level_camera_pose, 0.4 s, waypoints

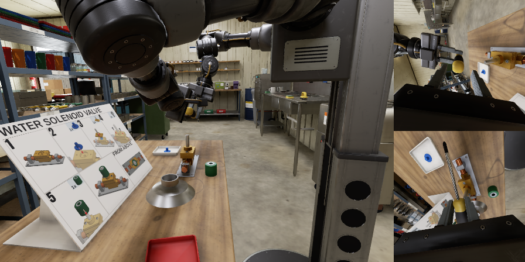R -18 134 858, -35 91 -21, 91 28 -29, 26. L -41 100 755, 19 34 92, -36 90 -26, 56. Camera 336, -1 23 97, 100 3 0
R496534464465591479591528471026 L490525439519534592464590474056

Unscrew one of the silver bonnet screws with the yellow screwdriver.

R496534465465591479591528471000 L491527444519535592464589473056
